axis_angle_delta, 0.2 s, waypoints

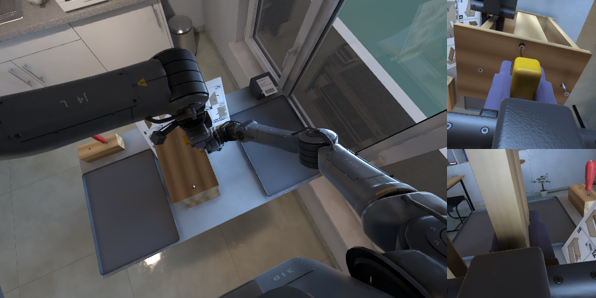R 505 11 220, 2 100 1, 100 -2 0, 20. L 434 -38 432, -1 0 -100, -100 -1 1, 26. Base. Camera 209 -21 963, 30 -13 -94, -40 -92 0

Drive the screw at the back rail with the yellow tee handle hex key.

right position: -0.1 0.0 0.0; rotation: -0.54 0.22 0.81 0.4; gripper: 0.0
left position: 0.0 0.1 -0.1; rotation: 0.00 0.00 1.00 26.5; gripper: 0.0
base: 0.0 0.0 0.0
